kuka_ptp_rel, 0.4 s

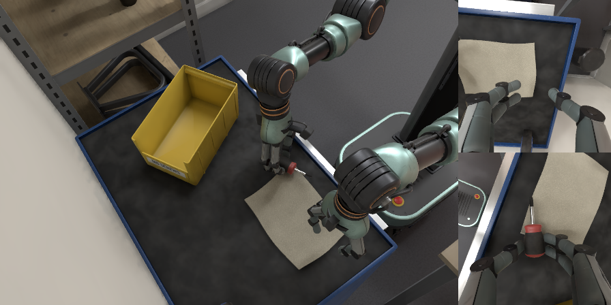R joints 60 -18 47 6 -100 -9, 673 -4 45, 8 28 -96, 90 40 19, 28, tips 0 -24 145, 12 22 147, -12 22 147. L joints 70 -3 41 -1 -106 -86, 713 208 95, 9 0 -100, -3 100 0, 43, tips 0 31 145, 12 -30 146, -12 -30 146. Torso joints 735. Camera 961 331 878, -21 -44 -87, -83 56 -8

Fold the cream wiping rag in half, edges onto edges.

R: PTP_REL {A1 1.64, A2 0.47, A3 0.05, A4 0.71, A5 -1.61, A6 0.23}
R: GRIP(13.5)
L: PTP_REL {A1 0.03, A2 0.02, A3 -0.08, A4 0.02, A5 0.04, A6 -0.01}
